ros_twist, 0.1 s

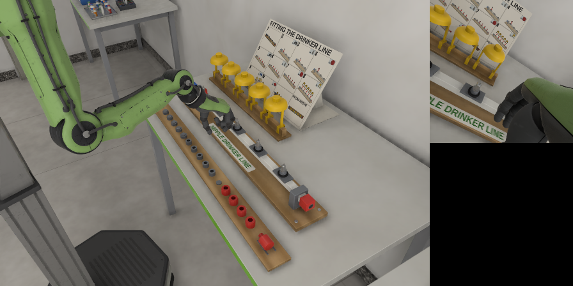R 433 -285 153, 0 0 -100, 93 -37 0, 30, tips 15 24 124, 24 69 125, 6 69 125, -10 40 66. Base. Camera -111 -933 786, 49 60 -63, 74 -67 -7

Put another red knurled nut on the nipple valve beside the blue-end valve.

twist: {linear: {x: 0.000, y: 0.000, z: 0.000}, angular: {x: 0.00, y: 0.00, z: 0.00}}
gripper: {position: 0.030}
thumb: {thumb_x: 0.000, thumb_y: 0.000, thumb_z: 0.000}
index: {index_x: 0.000, index_y: 0.000, index_z: 0.000}
middle: {middle_x: 0.000, middle_y: 0.000, middle_z: 0.000}
ring: {ring_x: 0.000, ring_y: 0.000, ring_z: 0.000}
cmd_vel: {linear: {x: 0.000, y: 0.000}, angular: {z: -0.25}}
